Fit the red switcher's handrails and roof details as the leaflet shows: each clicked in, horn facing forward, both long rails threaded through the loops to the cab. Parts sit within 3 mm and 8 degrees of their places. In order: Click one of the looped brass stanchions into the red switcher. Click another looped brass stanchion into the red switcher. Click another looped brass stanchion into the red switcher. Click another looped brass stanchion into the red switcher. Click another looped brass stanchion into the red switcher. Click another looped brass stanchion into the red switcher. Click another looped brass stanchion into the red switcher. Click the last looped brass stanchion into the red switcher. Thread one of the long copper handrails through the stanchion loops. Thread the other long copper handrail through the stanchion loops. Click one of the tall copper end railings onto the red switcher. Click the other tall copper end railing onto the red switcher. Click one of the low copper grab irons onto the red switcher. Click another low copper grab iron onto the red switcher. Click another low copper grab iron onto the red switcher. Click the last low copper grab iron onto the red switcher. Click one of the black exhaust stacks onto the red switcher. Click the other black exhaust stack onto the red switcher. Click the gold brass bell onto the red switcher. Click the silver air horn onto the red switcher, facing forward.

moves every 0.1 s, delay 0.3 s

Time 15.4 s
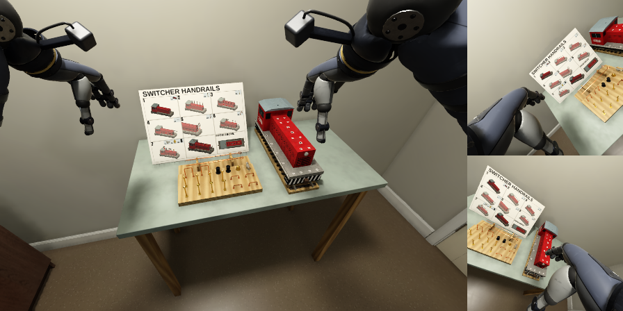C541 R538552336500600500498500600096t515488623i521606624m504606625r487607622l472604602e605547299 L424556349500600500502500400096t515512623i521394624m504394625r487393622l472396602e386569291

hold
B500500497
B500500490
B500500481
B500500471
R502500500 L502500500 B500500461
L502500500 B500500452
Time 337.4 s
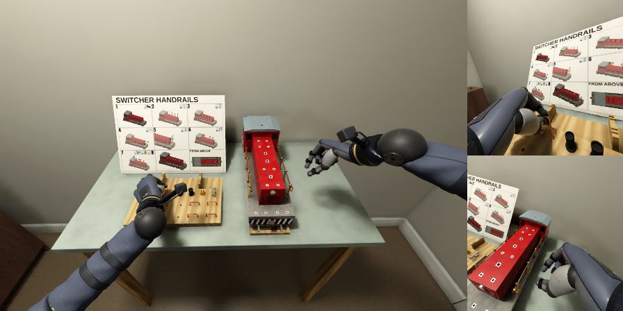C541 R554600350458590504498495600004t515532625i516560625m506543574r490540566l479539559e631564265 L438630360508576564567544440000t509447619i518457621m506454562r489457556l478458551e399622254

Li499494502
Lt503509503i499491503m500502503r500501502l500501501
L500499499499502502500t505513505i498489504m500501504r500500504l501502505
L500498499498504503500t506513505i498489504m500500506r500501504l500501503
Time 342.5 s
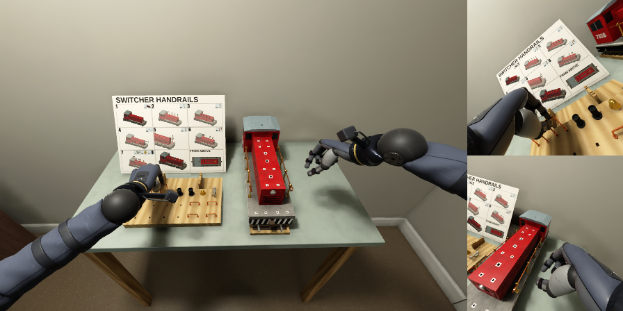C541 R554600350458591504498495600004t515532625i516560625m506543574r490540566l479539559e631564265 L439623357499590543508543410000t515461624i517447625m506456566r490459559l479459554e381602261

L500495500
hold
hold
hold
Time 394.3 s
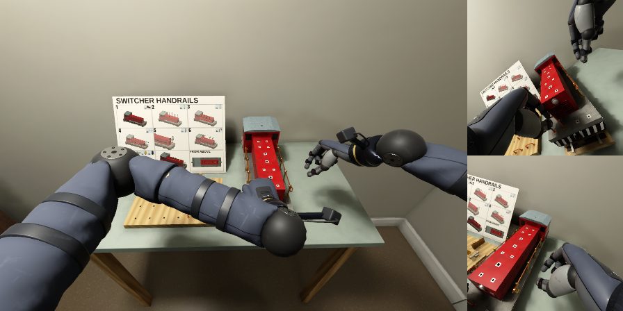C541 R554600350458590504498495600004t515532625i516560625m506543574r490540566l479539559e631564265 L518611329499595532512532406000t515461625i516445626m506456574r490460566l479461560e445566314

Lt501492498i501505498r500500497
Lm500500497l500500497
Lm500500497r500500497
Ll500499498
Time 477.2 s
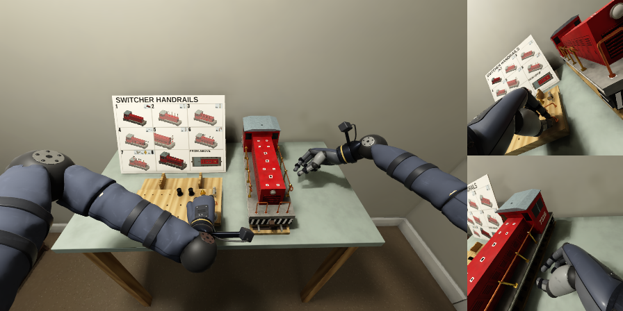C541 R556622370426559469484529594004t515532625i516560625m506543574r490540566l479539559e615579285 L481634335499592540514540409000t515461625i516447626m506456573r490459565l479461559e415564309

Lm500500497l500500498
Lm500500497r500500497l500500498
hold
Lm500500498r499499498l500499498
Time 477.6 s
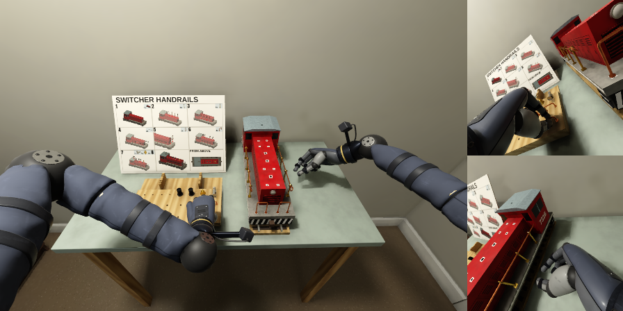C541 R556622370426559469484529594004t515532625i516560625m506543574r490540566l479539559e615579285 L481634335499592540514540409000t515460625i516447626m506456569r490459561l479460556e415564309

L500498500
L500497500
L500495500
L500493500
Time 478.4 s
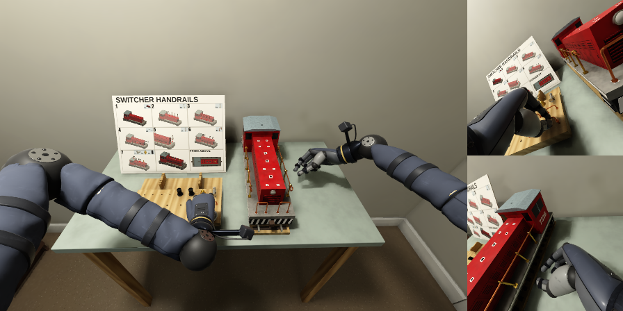C541 R556622370426559469484529594004t515532625i516560625m506543574r490540566l479539559e615579285 L481630335499592540514540409000t515461625i516447626m506456567r490459559l479459554e414563309

L501486504e500487501
Re500500500 L503487508
L505486512
L506483516
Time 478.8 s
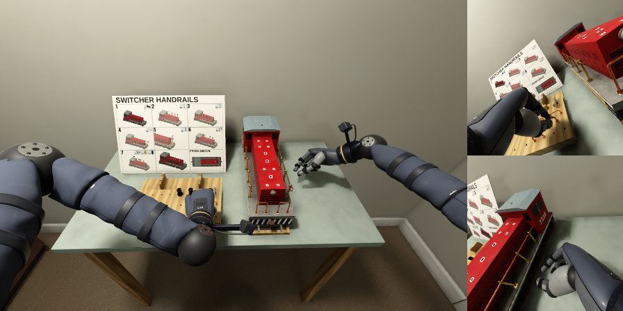C541 R556621370426559469484529594004t515532625i516560625m506543574r490540566l479539559e615579285 L481624336499592540514540409000t515461625i516447626m506456567r490459559l479459554e413558309

L506481518
L507477520
L508474522
L509473524
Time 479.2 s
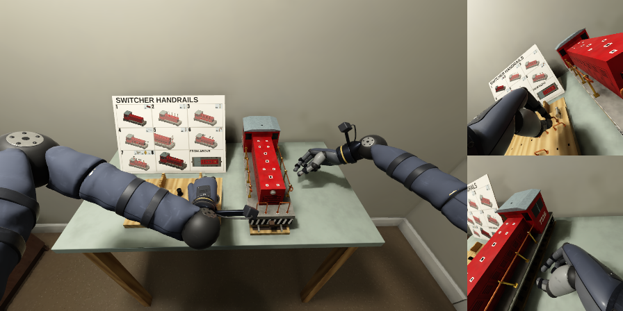C541 R556622370426559469484529594004t515532625i516560625m506543574r490540566l479539559e615579285 L484618343499592540514540409000t515461625i516447626m506456567r490459559l479459554e414553309

L515474524e510485502
L522477524e519486505
L528477525e524489506
L529478525e526491506
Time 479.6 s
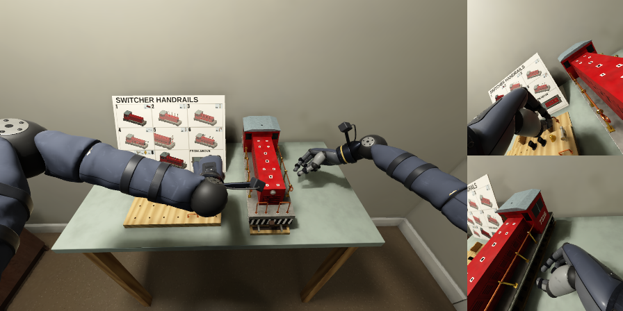C541 R556622370426559469484529594004t515532625i516560625m506543574r490540566l479539559e615579285 L488607353499592540514540409000t515461625i516447626m506456567r490459559l479459554e416547310

L529478524e526492505
L529478525e527492504
L528483526e528496503
L528489528e529500503
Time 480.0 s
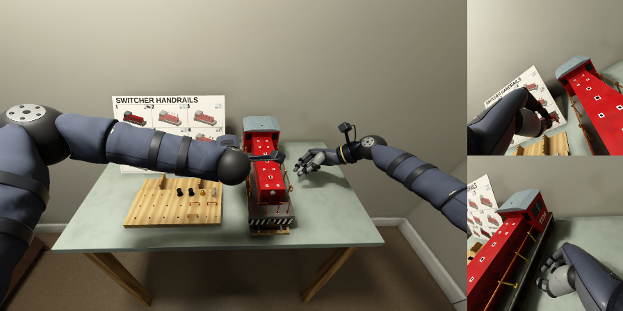C541 R556623370426559469484529594004t515532625i516560625m506543574r490540566l479539559e615579285 L502597365498592540514539409000t515461625i516447626m506456567r490459559l479459554e426543312

L526495530e529504503
L524498530501500499500e529506502
L521501528
L519502525e525514501
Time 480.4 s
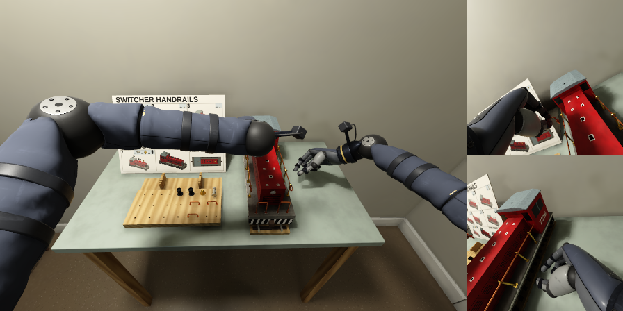C541 R556622370426559469484529594004t515532625i516560625m506543574r490540566l479539559e615580285 L514592377498592539514539409000t515461625i516447626m506456567r490459559l479459554e439543313

L516504521e522519501
L513508517e518523500
L510510513e515524500
L507509510e511520500
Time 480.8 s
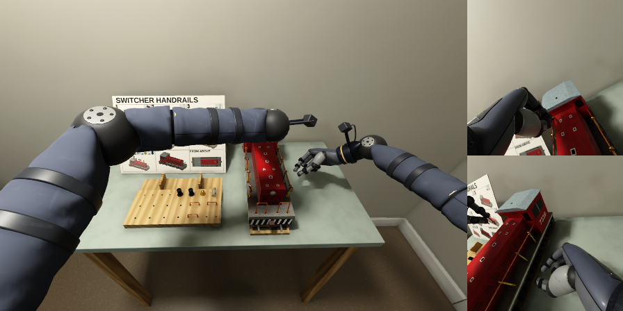C541 R556622370426559469484529594004t515532625i516560625m506543574r490540566l479539559e615579285 L521593387499592540514539409000t515461625i516447626m506456567r490459559l479459554e450548314

L504506505e506512499
hold
hold
hold
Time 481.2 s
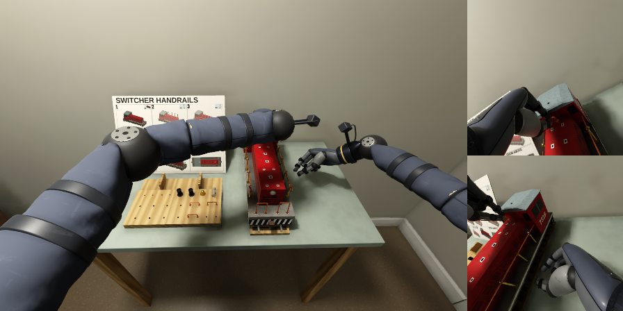C541 R556622370426559469484529594004t515532625i516560625m506543574r490540566l479539559e615579285 L525596391499592540514539409000t515460625i516447626m506456567r490459559l479459554e455556313

Lt502492498i501507498
hold
hold
L500502500
L500504500e501508500
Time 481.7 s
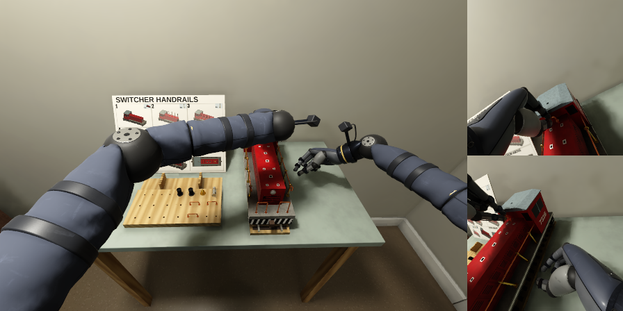C541 R556622370426559469484529594004t515532625i516560625m506543574r490540566l479539559e615579285 L525596391499592540514540409000t515460625i516447626m506456567r490459559l479459554e455556313

L500505500e501511500
L500504500e501509500
Le500505500
hold
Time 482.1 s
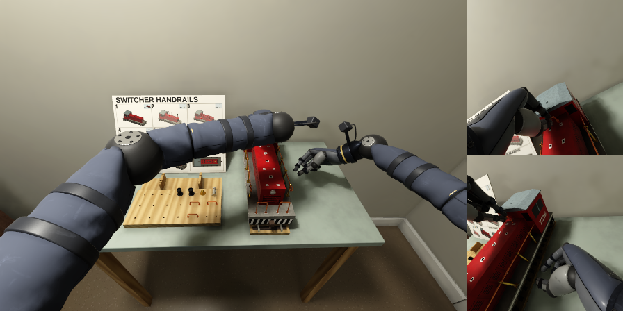C541 R556622370426559469484529594004t515532625i516560625m506543574r490540566l479539559e615579285 L525598391499592540514540409000t515460625i516447626m506456567r490459559l479459554e455559313

hold
hold
hold
hold
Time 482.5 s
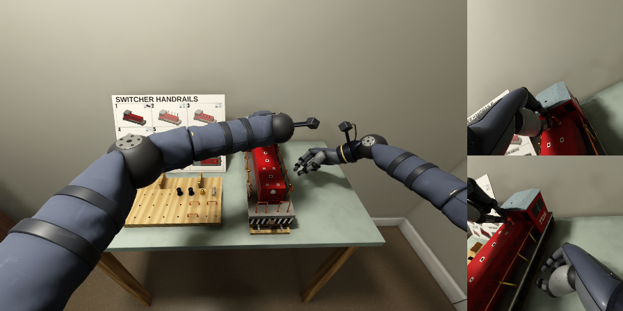C541 R556622370426559469484529594004t515532625i516560625m506543574r490540566l479539559e615579285 L525598391499592540514540409000t515460625i516447626m506456567r490459559l479459554e455559313

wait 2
L500501499
hold
L499501499
L499501500
L500502500
L500502500
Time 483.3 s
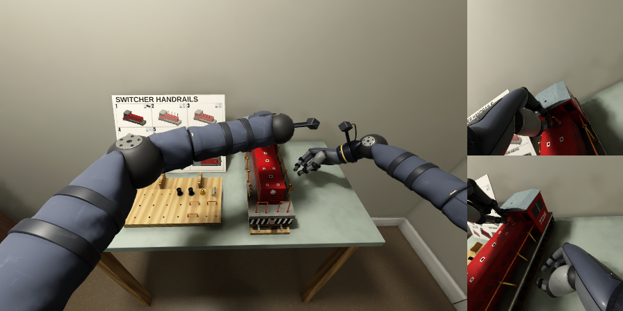C541 R556622370426559469484529594004t515532625i516560625m506543574r490540566l479539559e615579285 L525598391499592540514540409000t515460625i516447626m506456567r490459559l479459554e455559313

L500502500
L500503500
hold
L500501499
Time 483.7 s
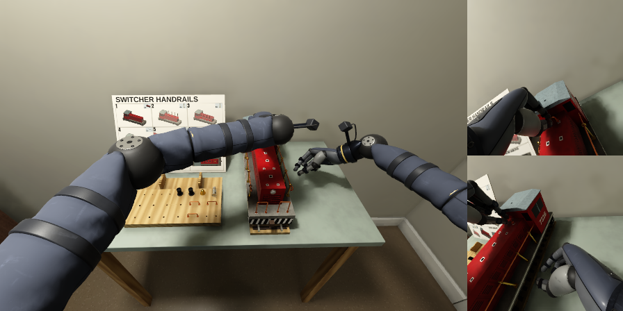C541 R556622370426559469484529594004t515532625i516560625m506543574r490540566l479539559e615579285 L525599391499592540514540409000t515460625i516447626m506456567r490459559l479459554e455560313

hold
hold
hold
hold
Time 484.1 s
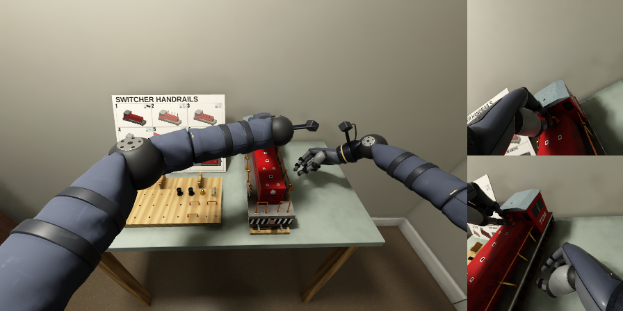C541 R556622370426559469484529594004t515532625i516560625m506543574r490540566l479539559e615579285 L525600391499592540514540409000t515460625i516447626m506456567r490459559l479459554e455560313

Lt501496499i501503499
Lt500501500i500499500
Lt500502500i500498500
Lt500502500i499496501
Lt500503499i499495500
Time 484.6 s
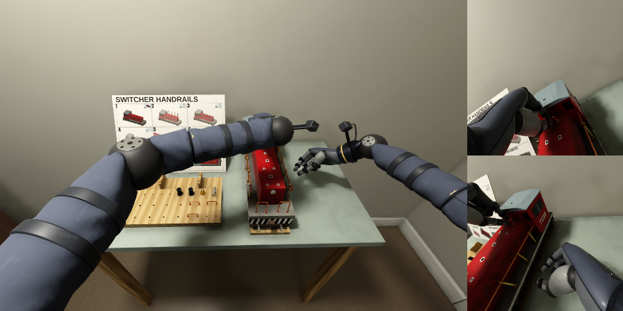C541 R556622370426559469484529594004t515532625i516560625m506543574r490540566l479539559e615579285 L525600391499592540514540409000t515462625i517447626m506456567r490459559l479459554e455560313

Lt500504499i499492500m500500502r500500502l500500501
Lt500502499i499495499m500500505r500501504l500500502
Lt500499500i500497499m500500506r500501504l500500503
Lt500499500i500500499m500501504r500501504
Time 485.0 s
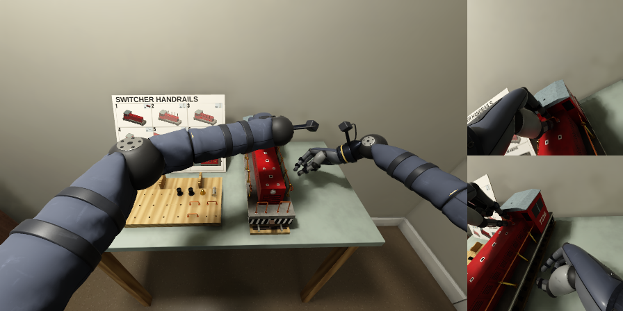C541 R556622370426559469484529594004t515532625i516560625m506543574r490540566l479539559e615579285 L525600391499592540514540409000t515465625i516444627m506456567r490459559l478459554e455560313

Lt500499500m500500502l500500502
Lm500500502r500500502
Lr500500502
L500499500l500501501
L500497499
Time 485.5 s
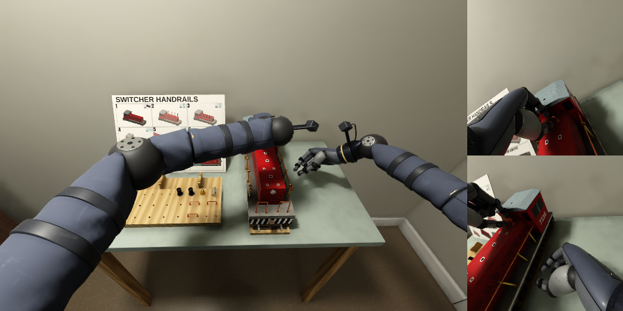C541 R556622370426559469484529594004t515532625i516560625m506543574r490540566l479539559e615579285 L525600391499592540514540409000t515465624i516442625m506457574r490460565l478459558e455560313

L500495498500499500500
L499494498l501500501
L500495499
Ll501500501
Ll500501501
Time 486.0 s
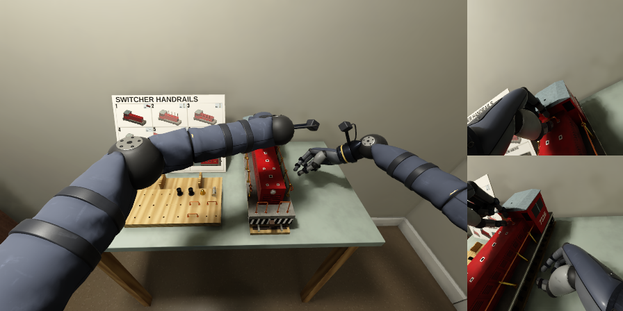C541 R556622370426559469484529594004t515532625i516560625m506543574r490540566l479539559e615579285 L525598390499592540515540410000t515465624i516442625m506457574r490460566l478460559e455560313

Lt500496500i500503500
Lt500495500
Lt500495500i500504500
Lt500495500i500504500
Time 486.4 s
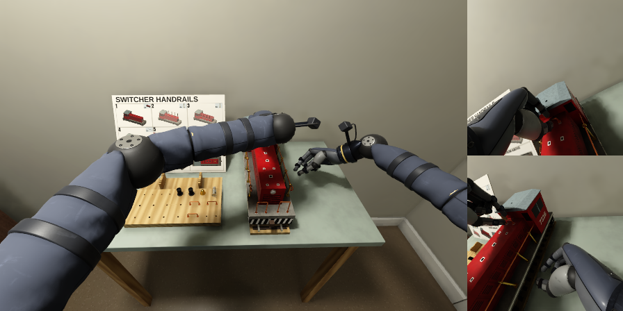C541 R556622370426559469484529594004t515532625i516560625m506543574r490540566l479539559e615579285 L525598390499592540515540410000t515464624i516443625m506457574r490460566l479461560e455559313

Li501504500
Lt500497499i500502499
Lt500493498i501506498m500500497r500500498l501499498
L500501500i501506498r500500497l501500497
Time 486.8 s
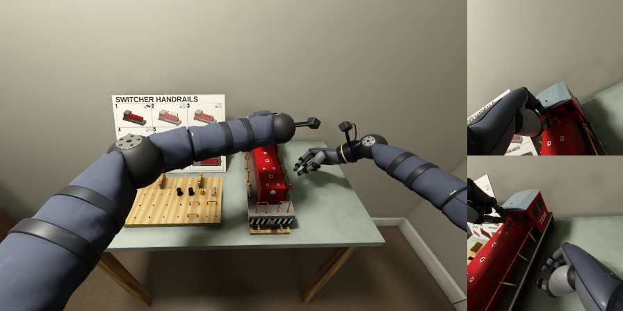C541 R556622370426559469484529594004t515532625i516560625m506543574r490540566l479539559e615579285 L525597390499592540515540410000t515459625i516446626m506457574r490460566l478461560e455559313

L500502500m500500497r500500497l501500497
L499502500t501494498m500500497r500500497l500500497
L499502500m500500497r500500497
L500503500m500500497l500499498
L500503500m500500497r500499498l500499498
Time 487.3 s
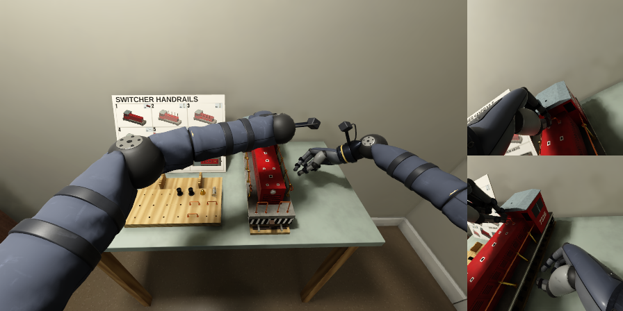C541 R556622370426559469484529594004t515532625i516560625m506543574r490540566l479539559e615579285 L525598390499592540515540410000t515458625i517447626m506456571r490460563l479461557e455560313

L500503500
L499504500
L499504501r500499499
L499504501
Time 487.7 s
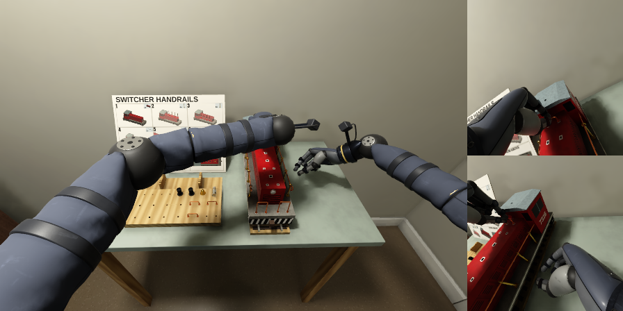C541 R556622370426559469484529594004t515532625i516560625m506543574r490540566l479539559e615579285 L525599391499591540515540410000t515456624i517448625m506456567r490460560l478460554e456560313

Lr500499499
hold
hold
hold
hold
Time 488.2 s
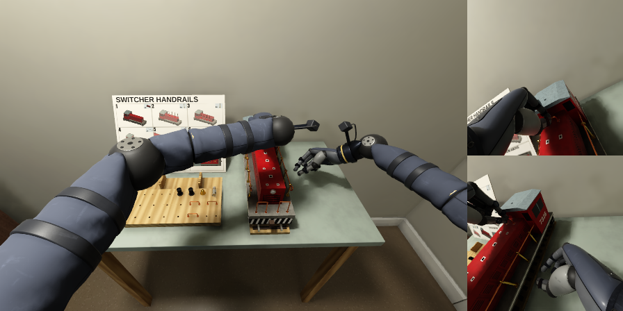C541 R556622370426559469484529594004t515532625i516560625m506543574r490540566l479539559e615579285 L525599391499591541515540410000t515456624i517448625m506456567r490459559l478460554e455560314

L500503501
L500501501
L499499500
L499498500
L499495500
L499493498
L499492496t500499499i500502499m500500502r500500501l500500501
L499493496t500505500i499496500m500500505r500500503l500500502
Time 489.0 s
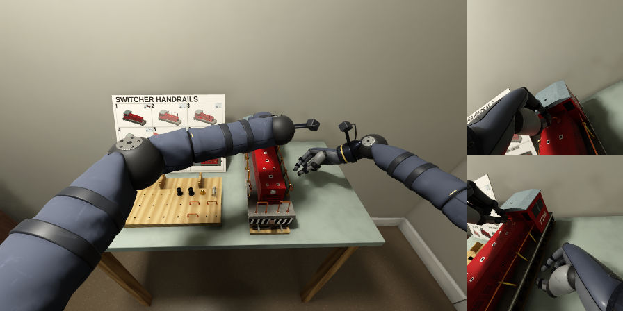C541 R556622370426559469484529594004t515532625i516560625m506543574r490540566l479539559e615579285 L525598390499592540515540409000t515456624i517448625m506456567r490459559l478460554e455560313

L499496497t500509500i499493500m500500506r500501504l501503504
L499498499t500508501i499493501m500500502l501502504
Lm500500502r500500502
Li500498500m500500502r500500502
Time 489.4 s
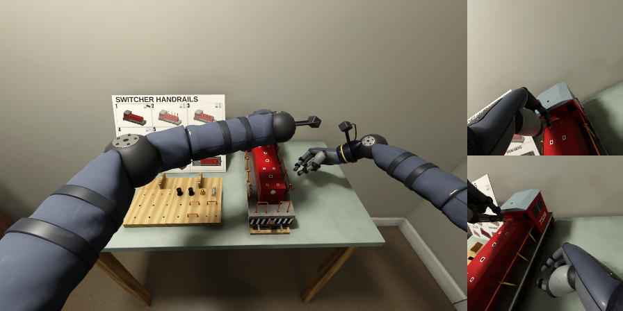C541 R556622370426559469484529594004t515532625i516560625m506543574r490540566l479539559e615579285 L524595389499592540515540410000t515460624i516445625m506457571r490459562l479460556e454559314

Lr500500502l500499501
Lr500500502
hold
Ll500500501
L499500499t500501499i499499500
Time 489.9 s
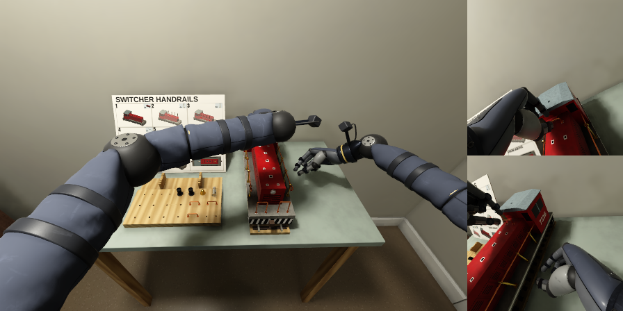C541 R556622370426559469484529594004t515532625i516560625m506543574r490540566l479539559e615579285 L524595389499592540515540410002t515466625i516441625m507456574r490459565l479461559e454558314

L496500495
L492499491t500501500i500499500
L488498487e483495502
L485498484
L484498481
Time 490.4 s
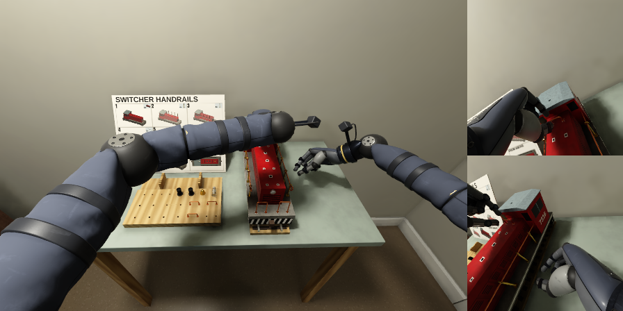C541 R556622370426559469484529594004t515532625i516560625m506543574r490540566l479539559e615579285 L523595387499592540515540410003t515466624i516440625m507456574r490459566l479461560e451559314

L482498478
L480498476
L478498474499501501500
L475503474e470499497
